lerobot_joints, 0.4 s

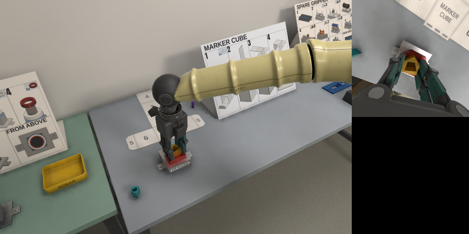R joints 110 -6 69 77 116 74 45, 705 305 71, 0 0 -100, 51 -86 0, 35. Torso joints 555. Camera 200 309 656, 75 -3 -66, -9 -99 -6
{"j1.pos": 110.5, "j2.pos": -5.5, "j3.pos": 69.4, "j4.pos": 77.4, "j5.pos": 115.9, "j6.pos": 73.8, "j7.pos": 44.9, "grip.pos": 32, "t1.pos": 555.2}

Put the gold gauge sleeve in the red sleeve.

{"j1.pos": 110.3, "j2.pos": -5.6, "j3.pos": 69.3, "j4.pos": 77.4, "j5.pos": 115.8, "j6.pos": 73.7, "j7.pos": 45.0, "grip.pos": 48, "t1.pos": 555.2}
